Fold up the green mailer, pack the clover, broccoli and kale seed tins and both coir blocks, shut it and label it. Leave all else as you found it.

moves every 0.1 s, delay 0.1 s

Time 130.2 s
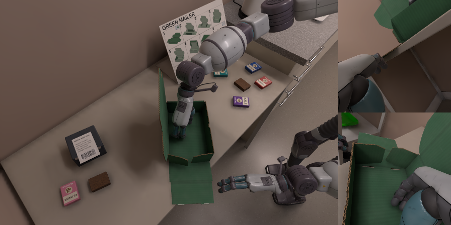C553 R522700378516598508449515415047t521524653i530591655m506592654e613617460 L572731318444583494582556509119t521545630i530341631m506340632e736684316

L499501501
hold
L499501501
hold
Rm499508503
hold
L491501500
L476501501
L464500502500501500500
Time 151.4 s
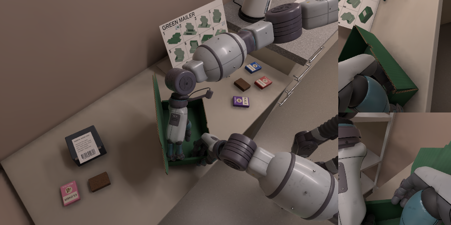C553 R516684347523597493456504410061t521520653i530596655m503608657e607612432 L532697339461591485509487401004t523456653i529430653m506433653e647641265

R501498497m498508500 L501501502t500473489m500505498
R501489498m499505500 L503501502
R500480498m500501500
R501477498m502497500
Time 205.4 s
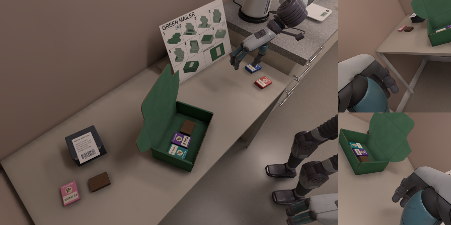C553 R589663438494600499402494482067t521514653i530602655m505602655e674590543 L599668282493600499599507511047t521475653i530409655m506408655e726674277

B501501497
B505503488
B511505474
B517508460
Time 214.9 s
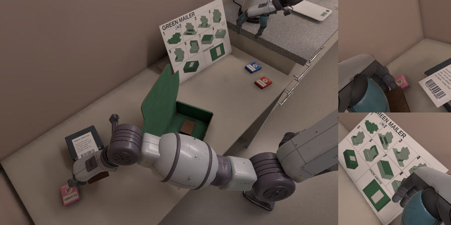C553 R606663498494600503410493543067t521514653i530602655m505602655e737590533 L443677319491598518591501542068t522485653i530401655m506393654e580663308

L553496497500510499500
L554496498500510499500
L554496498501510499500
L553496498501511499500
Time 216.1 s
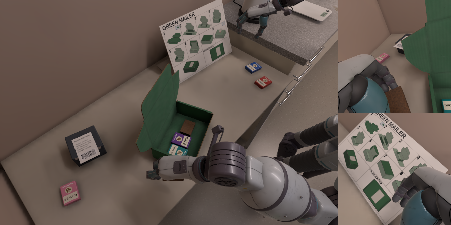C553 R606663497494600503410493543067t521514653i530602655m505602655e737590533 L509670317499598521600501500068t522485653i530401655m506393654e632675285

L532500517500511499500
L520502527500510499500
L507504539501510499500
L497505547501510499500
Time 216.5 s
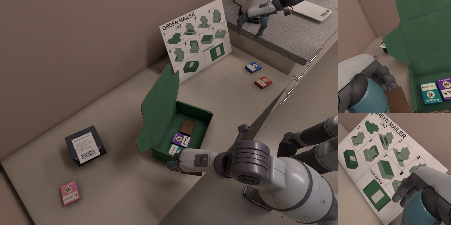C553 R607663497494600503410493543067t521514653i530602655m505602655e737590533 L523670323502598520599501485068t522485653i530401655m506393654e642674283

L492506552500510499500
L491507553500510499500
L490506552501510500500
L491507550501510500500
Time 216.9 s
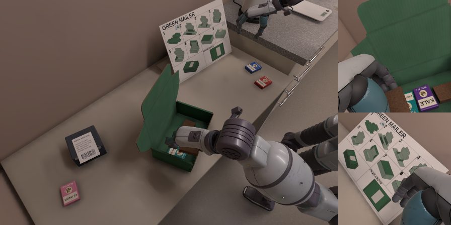C553 R606663497494600503410493543067t521514653i530602655m505602655e737590533 L521673344507598519596499471068t522485653i530401655m506393654e633675287

L493515542501508501500e486504518
L495523531500506501500e497505516
L498518517
L500506506501501500500
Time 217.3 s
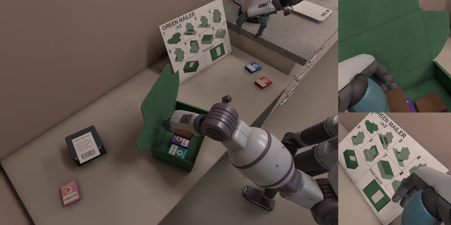C553 R606663498494600503410493543067t521514653i530602655m505602655e737590533 L518679361509598518592499460068t522485653i530401655m506393654e626677294

hold
hold
hold
hold
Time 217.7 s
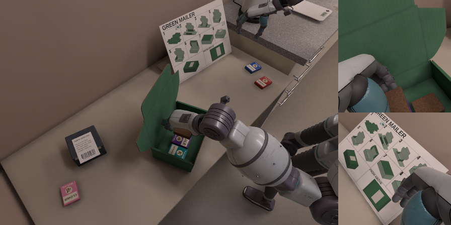C553 R607663497494600503410493543067t521514653i530602655m505602655e737590533 L518681363509598519591500459068t522485653i530401655m506393654e627677294

L497516501500501500500
L496531503
L497533502
L499524501
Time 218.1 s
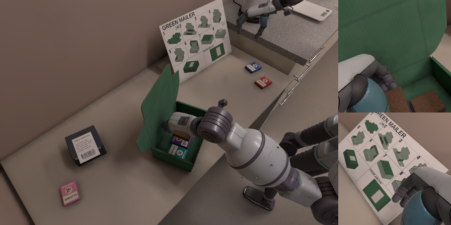C553 R607663498494600503410493543067t521514653i530602655m505602655e737590533 L517687363509598519591499458068t522485653i530401655m506393654e628678295

L500519500
L501517500
L501511500
L500504500
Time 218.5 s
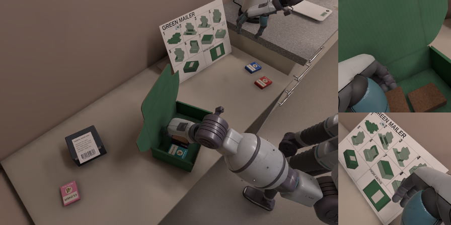C553 R606663497494600503410493543067t521514653i530602655m505602655e737590533 L517696364509598519591499458068t522485653i530401655m506393654e632678295

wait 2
Lt502487499i499511499
Lt501496500i500504500
Lt500501500i500499500
Lm500499500
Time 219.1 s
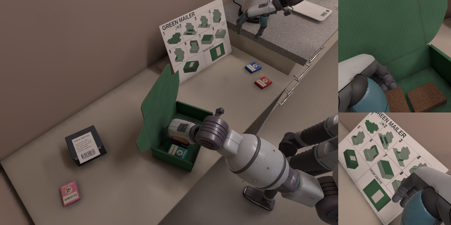C553 R607663497494600503410493543067t521514653i530602655m505602655e737590533 L517696364509598519591500458069t522486653i530401655m506393654e632678295

Lt500501500i500499500m500498500
Lt500501500
Lt500503500i500497500m500496500
Lt500508500i500491500m500491500
Lt500509500i499488500m500487500
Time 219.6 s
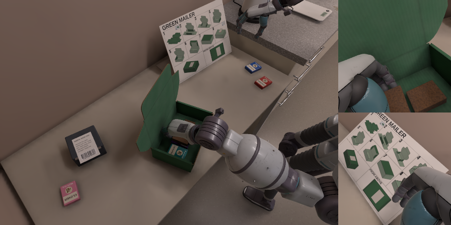C553 R607663497494600503410493543067t521514653i530602655m505602655e737590533 L517697364509598519591500458073t522488653i531398655m506392654e632679295

Li499492500m499488500
Lt499503500m499492500
hold
hold
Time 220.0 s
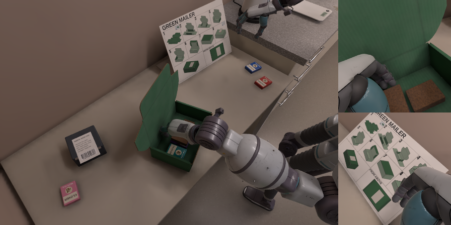C553 R606663497494600503410493543067t521514653i530602655m505602655e737590533 L517697364509598519591500458094t522497653i530387655m506379654e632679295

Lm500500499
Lm500501500
Lm500502500
Lm500502500
Lm500503500
Lm500504500
Lm500504500
Lm500504500
Lm500503500
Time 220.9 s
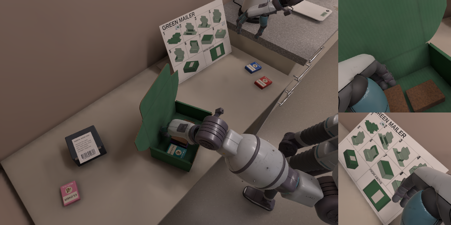C553 R606663497494600503410493543067t521514653i530602655m505602655e737590533 L517697364509598519591500458092t521497653i530387655m506383654e632678295

Lm500503500
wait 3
L500497500
L500478500
L500458499e484497499
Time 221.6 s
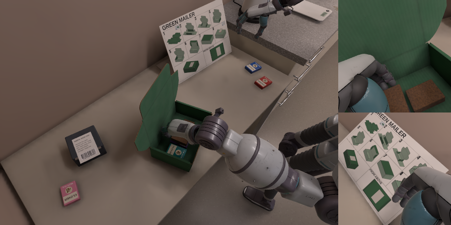C553 R606663497494600503410493543067t521514653i530602655m505602655e737590533 L517697364509598519591500458090t521497653i530387655m506387654e632678295

L500451494500499500500e481496497
L502458487500498500500e486495494
L505471472500496500500e499496487
L507482458500493500500e512495483
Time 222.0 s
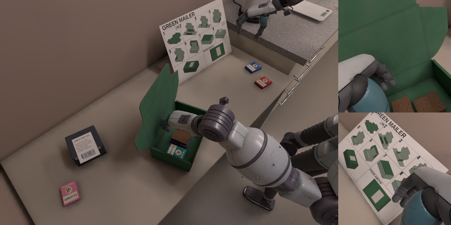C553 R607663498494600503410493543067t521514653i530602655m505602655e737590533 L517679361508598519591500459090t521497653i530387655m506387654e626677294

L509491449500492499500e521495481
L509491447500491499500e523495482
L509493446500491499500e524495483
L508494448500491499500
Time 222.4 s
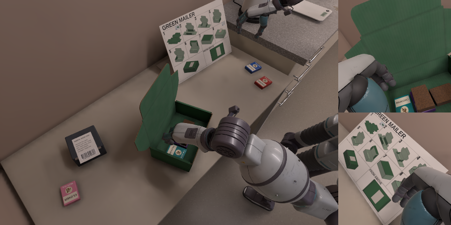C553 R606662497494600503410493543067t521514653i530602655m505602655e737590533 L520673342506598520595501470090t521497653i530387655m506387654e634675286

L502493452499491500500
L495495458499491500500
L481497468499491499500
L468499479499491499500
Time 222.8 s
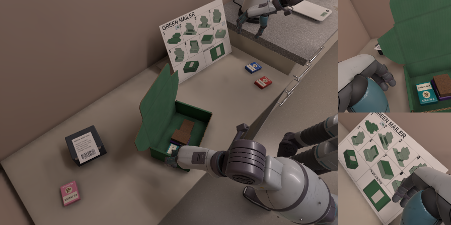C553 R607663497494600503410493543067t521514653i530602655m505602655e737590533 L521670322503598521598500483090t521497653i530387655m506387654e640673281

L456501488499491500500
L450502494499491500500
L447502497499491500500
L446502497499491501500
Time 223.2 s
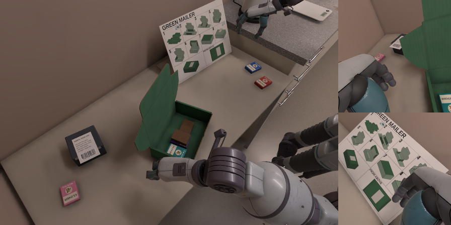C553 R606663497494600503410493543067t521514653i530602655m505602655e737590533 L504670315502598521600499496090t521497653i530387655m506387654e627672282

L446502497499491501500
L445502498499491501500
L445501497499491502500
L446502498499491502500
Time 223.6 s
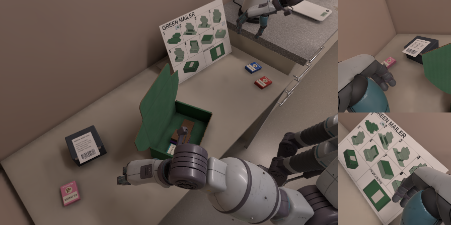C553 R607663497494600503410493543067t521514653i530602655m505602655e737590533 L482671314500598521600499508090t521497653i530387655m506387654e608669286

L446502497499491501500
L446502497499491501500
L445501498499491502500
L445501498499491502500
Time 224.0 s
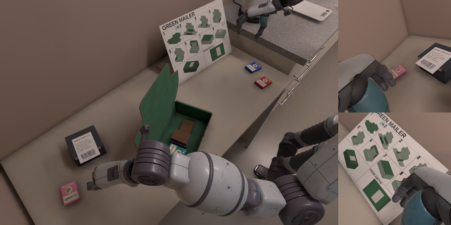C553 R607663497494600503410493543067t521514653i530602655m505602655e737590533 L459671312497598521598498521090t521497653i530387655m506387654e590664292

L445501497499491501500
L446502498499491501500
L446501498499491502500
L446501498499491502500
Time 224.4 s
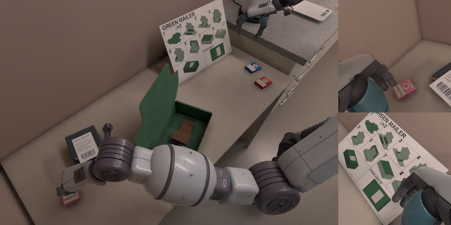C553 R606663497494600503410493543067t521514653i530602655m505602655e737590533 L436672311495598520594498534090t521497653i530387655m506387654e572655300

L448503497499491502500
L452507497499491502500
L467522499499494502500
L483534501
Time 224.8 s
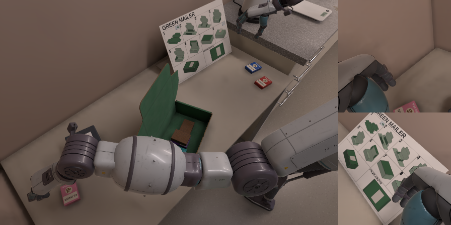C553 R606663498494600503410493543067t521514653i530602655m505602655e737590533 L415674309492598520589498545090t521497653i530387655m506387654e556641309

L495528501
L498510501
hold
hold
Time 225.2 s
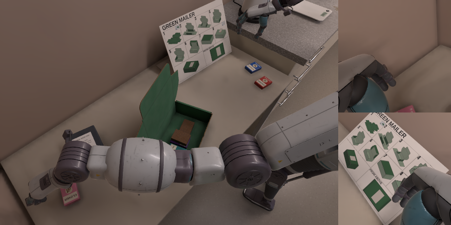C553 R606663497494600503410493543067t521514653i530602655m505602655e737590533 L410684309491598519588499547090t521497653i530387655m506387654e553639312

L505516501i500501500m500502500
L508530500499501500500t500498500m500501500
L508536500t501490500i500507500m500504500
L503528500500501501500t500498500i500501500m500501500
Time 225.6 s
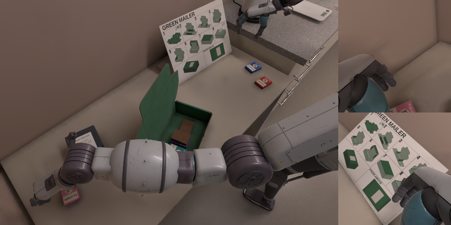C553 R607663498494600503410493543067t521514653i530602655m505602655e737590533 L412690309491598518588500547089t521497653i530388655m506388654e555642312

L501524501t500494500i500504500m500503500
L501522500t500504500i500497500m500499500
L501514500
hold
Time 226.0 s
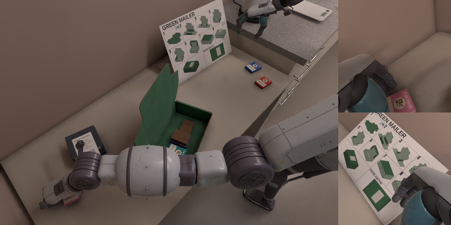C553 R607663497494600503410493543067t521514653i530602655m505602655e737590533 L413701309490598518589500546080t521491654i530392655m506390654e556643313

hold
Lm500498501
L500503500500500499500t500499500i500501500m500501501
Lt500496500i500504500m500505501
hold
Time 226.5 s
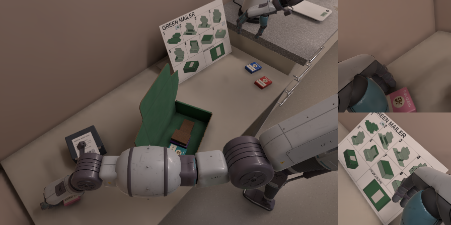C553 R607663497494600503410493543067t521514653i530602655m505602655e737590533 L413701309489598518589501546085t521495654i530389655m506390654e557644313

Lt500496500i500504500m500505500
Lt500497500i500504500m500505500
Lt500497500i500504500
L501503501t500497500i500504500m500505500
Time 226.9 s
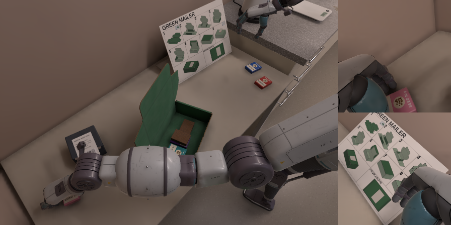C553 R607663497494600503410493543067t521514653i530602655m505602655e737590533 L412701309489598517589502546077t522490654i530394655m506392654e557644313

Lt500497500i500505500
Lt500497500i500505500m500505500
Lt500496500i500505500m500505500
Li500505500
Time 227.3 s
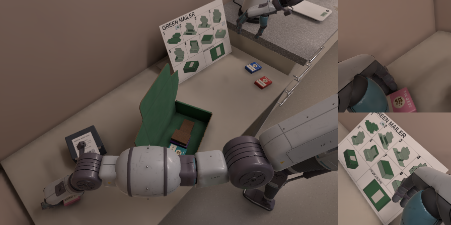C553 R607663497494600503410493543067t521514653i530602655m505602655e737590533 L412701309489598517589502546069t522487654i530400655m506395654e557644313

Lt500496500i500505500m499505500
Lt500497500i500505500
Lt500496500i500505500m500505501
Lt499496500i500506500
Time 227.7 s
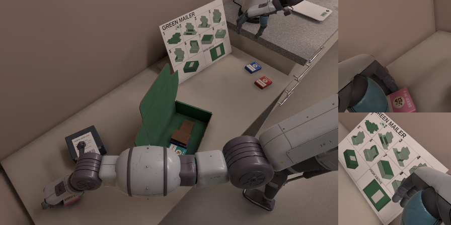C553 R607663497494600503410493543067t521514653i530602655m505602655e737590533 L412701309489598517589501546061t522483654i529406655m506398654e557644313

Lt499496500i500506500m500505500
Lt500501500i501500500m500505500
Lm500505500
Lm500505500
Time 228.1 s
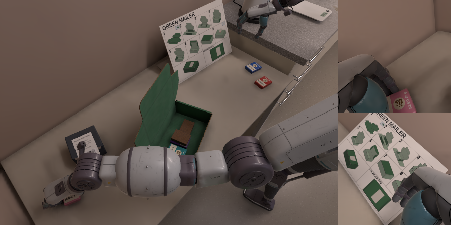C553 R607663497494600503410493543067t521514653i530602655m505602655e737590533 L412701309489598517589501546056t521482654i530409655m506402654e557643313

Lm500505500
Lm500505500
Lm500505500
Lm500505500
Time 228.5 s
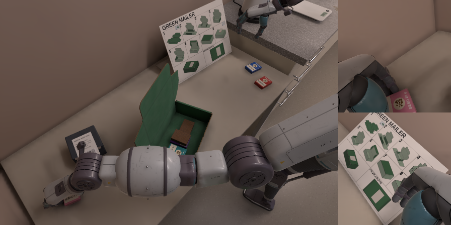C553 R607663497494600503410493543067t521514653i530602655m505602655e737590533 L412701309489598517589501546056t521483654i530408655m506405654e557643313

Lm499505500
Lm499505500
Lt500498500i499501500m499500500
Lt500491499i499505499m500501500
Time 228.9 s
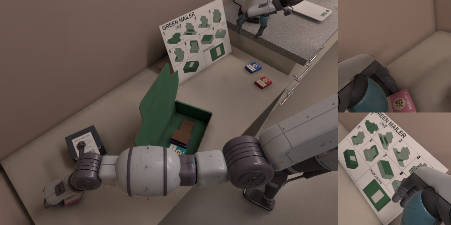C553 R607663498494600503410493543067t521514653i530602655m505602655e737590533 L412701309489598518589501546054t521483654i530408655m506409654e557643313

Lt501484498i499509498m500503499
L501500500t501481497i500512498m500506499
L501481500i500512498
L500459500t501482497i500513497m500507498
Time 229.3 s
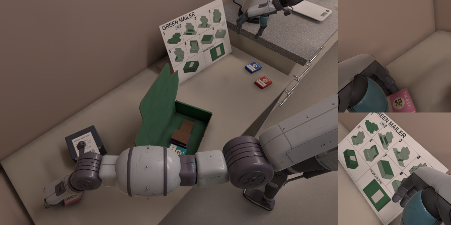C553 R607663497494600503410493543067t521514653i530602655m505602655e737590533 L413701309490598518589501546050t521480653i530410655m505409654e557644313

L501445500m501507498
L506449500
L517461501500503499500
L529473501500505499500
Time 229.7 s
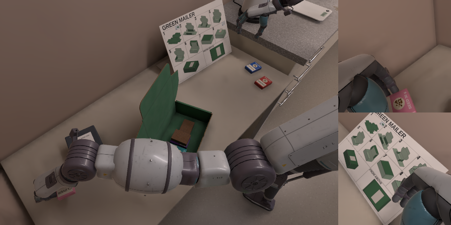C553 R607663498494600503410493543067t521514653i530602655m505602655e737590533 L414680310490598518589501546050t521480653i530411654m506409654e557643310

L541486502500507499500
L550493503501507499500
L554496503501508499500
L555497503501509499500
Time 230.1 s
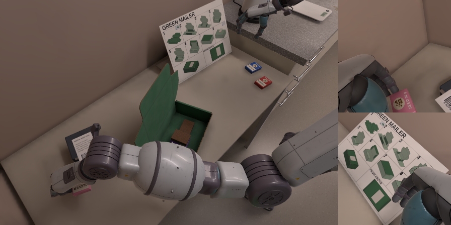C553 R606663497494600503410493543067t521514653i530602655m505602655e737590533 L432675311491598518593501537050t521480653i530411654m506410654e569653303

L555497503501509499500
L555498504501508499500
L554497504500508498500
L554497503500509498500
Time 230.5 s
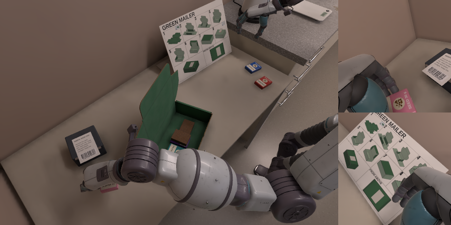C553 R606663497494600503410493543067t521514653i530602655m505602655e737590533 L455673312493598519597502526050t521480653i530411654m506410654e588663295

L555497503501509499500
L555497503501509499500
L555497504501509498500
L554496503501508498500
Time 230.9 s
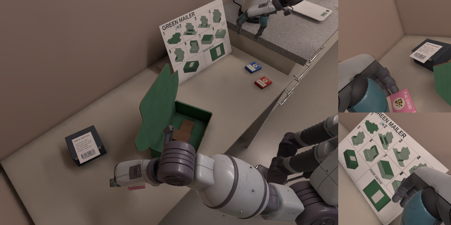C553 R607663497494600503410493543067t521514653i530602655m505602655e737590533 L478672313495598520599502514050t521480653i530411654m506410654e605669289

L555497504500508498500
L555497504500509499500
L555497504501509499500
L554497504501509499500e542503493
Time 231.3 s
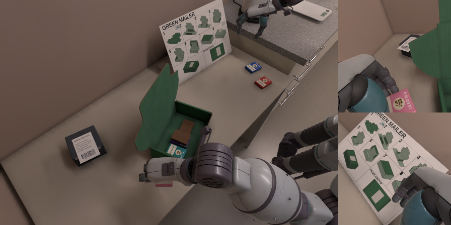C553 R606663498494600503410493543067t521514653i530602655m505602655e737590533 L501670315498598520600502502050t521480653i530411654m506410654e624672283

L549497508500508499500
L543498514500508498500
L532499525501509499500
L521502535501509499500
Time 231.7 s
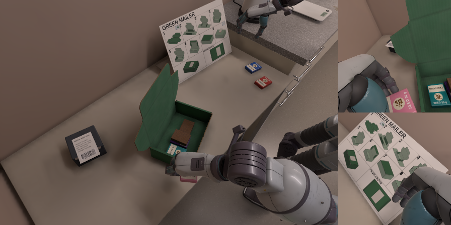C553 R607663497494600503410493543067t521514653i530602655m505602655e737590533 L521669319501598520600501491050t521480653i530411654m506410654e640673281

L510504545500509499500
L502505551500509499500
L499505554500508499500
L499505555501508499500
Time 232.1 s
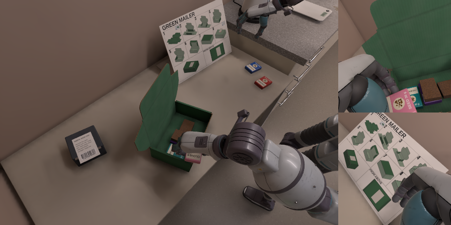C553 R607663497494600503410493543067t521514653i530602655m505602655e737590533 L524671339504598520598501478050t521480653i530411654m506410654e640674284

L499504555501508500500e481507522
L499504554501508500500e481507523
L499504554501509500500e480506523
L499507553500508500500
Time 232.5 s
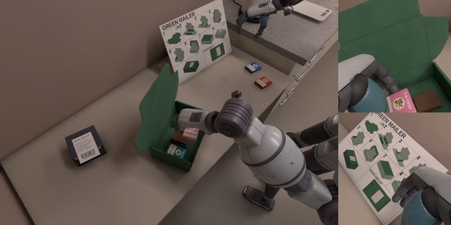C553 R606663498494600503410493543067t521514653i530602655m505602655e737590533 L524673361507598519594500467050t521480653i530411654m506410654e631677292

L499514544500507501500
L500522532501505501500
L501517517
hold
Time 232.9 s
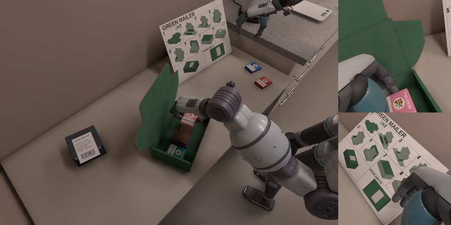C553 R606663498494600503410493543067t521514653i530602655m505602655e737590533 L524680378508598518591500458050t521480653i530411654m506410654e626679300

hold
hold
hold
hold
L500516499
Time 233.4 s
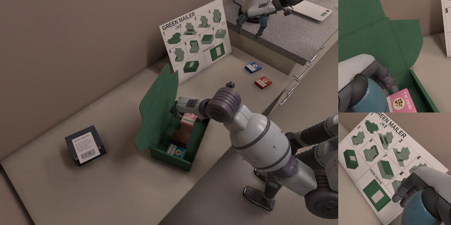C553 R606663497494600503410493543067t521514653i530602655m505602655e737590533 L524681379508598519591501458050t521480653i530411654m506410654e627679301

L499530498
L500532497
L500523499
L501518500
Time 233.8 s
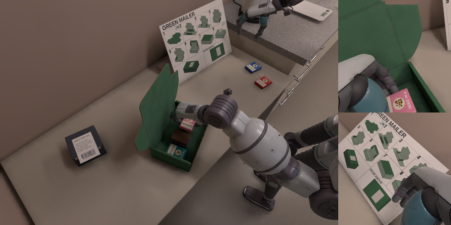C553 R607663497494600503410493543067t521514653i530602655m505602655e737590533 L524690378508598519591501458050t521480653i530411654m506410654e632680300

L501517500
L500511499
Lt502481497i500511498
hold
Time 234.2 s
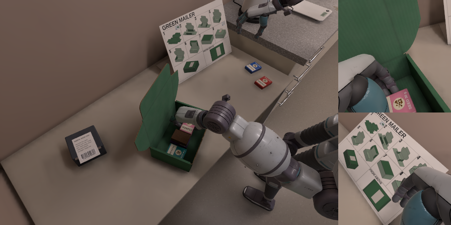C553 R607663498494600503410493543067t521514653i530602655m505602655e737590533 L524696378508598519591501458050t521481653i530411654m506410654e634680300

hold
R482502487 Lt501485498i500509498m500505499
R465503474499500501500 Lt500495500i500503500m500502500
R455504467499499502500 Lt500501500i499500500m500500499
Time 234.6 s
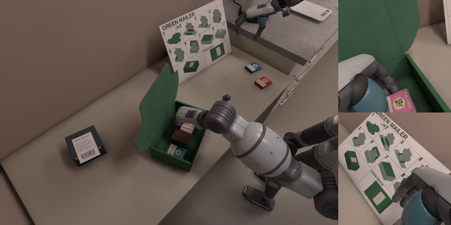C553 R602663494493600503410493543067t521514653i530602655m505602655e734591534 L524696378507598519591501458050t522480653i530410654m506409654e634680300

R455504468499500502500e445522500 Li500499500m500499500
R456504467499500502500e444520498 Lt500501500
R457503468e446520495 L500496500i500499500m500498500
R458503468499499502500e448520491 L500478500t500502500i500497500m500497500
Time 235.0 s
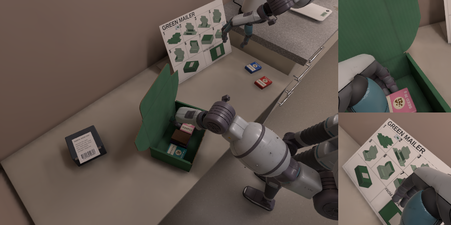C553 R583665481491600501410492543067t521514653i530602655m505602655e711601534 L524696378508598519591501459054t522483653i530409654m506408654e635680299

R457503468499499502500e450519488 L499459499t500506500i500491500m500492500
R457504468499500502500e450518486 L498453497499502500500t500508500i500488500m500489501
R457504468499500502500e451516484 L497458493499505499500t500505500i500490500
R458505468499499502500e453516483 L493473484498510499500t500501500
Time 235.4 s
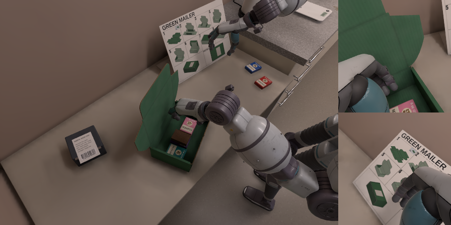C553 R565667467489599499410491542067t521514653i530602655m505602655e689609529 L524681377507598518590501457070t522489653i530399654m506399654e628679299

R458503468499499503500e454514481 L490486477498515500500m499498500
R459503467e455513479 L488494473497518500500
R461501466500500503500e457511477 L487496472497519501500
R466497464499500503500e461509477 L487496471497520501500e479481472
